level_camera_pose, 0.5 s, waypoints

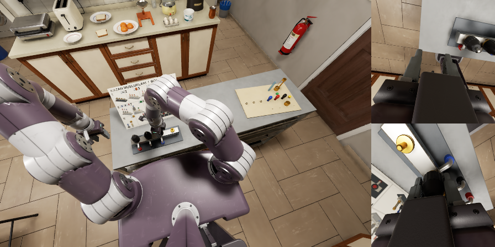R -160 792 351, 0 100 0, -11 0 -99, 42. L -430 664 267, 0 100 0, 96 0 28, 44. Base. Camera 1714, 0 89 46, 100 0 0
R460698338500600500489500401042 L393666317500600500596500528044 B500500500

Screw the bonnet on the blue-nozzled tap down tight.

R460698338500600500489500401064
